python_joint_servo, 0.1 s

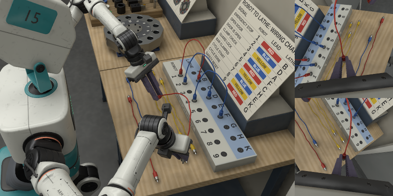R joints 141 65 -123 122 -81 68 3, 467 -250 104, 44 16 -88, 72 -66 24, 14. L joints 128 33 -110 112 -77 60 16, 474 50 103, 36 -26 -89, -83 -52 -19, 14. Torso joints 221. Base. Camera 184 -823 973, 20 69 -69, 96 -28 0
right.servo_j([2.454, 1.134, -2.138, 2.126, -1.417, 1.191, 0.059])
right.gripper.move(0.014)
left.servo_j([2.241, 0.571, -1.919, 1.947, -1.336, 1.056, 0.288])
left.gripper.move(0.014)
torso.move(0.221)
base.move(0.000, 0.000, 0.000)

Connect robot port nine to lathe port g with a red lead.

right.servo_j([2.434, 1.210, -2.156, 2.123, -1.492, 1.077, 0.118])
right.gripper.move(0.000)
left.servo_j([2.214, 0.570, -1.934, 1.952, -1.453, 0.922, 0.427])
left.gripper.move(0.000)
torso.move(0.220)
